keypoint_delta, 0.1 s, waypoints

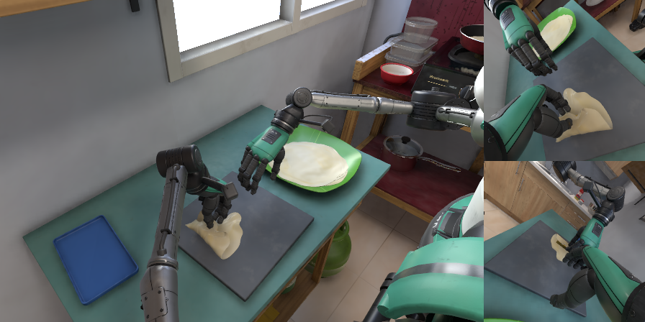R 54 544 563, -14 98 -15, -66 -20 -72, 72, tips 15 3 124, 21 91 126, 4 90 126, -12 91 122, -27 90 109. L -63 568 460, -12 98 -18, -55 -22 -80, 12, tips 15 -34 124, 23 -60 125, 6 -61 125, -10 -40 65, -21 -39 59. Base. Camera 611, 0 65 76, 100 0 0

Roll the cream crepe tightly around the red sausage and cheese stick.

R500500499498498497504500504t500500500i500499500m500499500r500500500l499503499 L493497488512510520524502536t500505500i500495500m500496500r500499500l500500500 B501500500
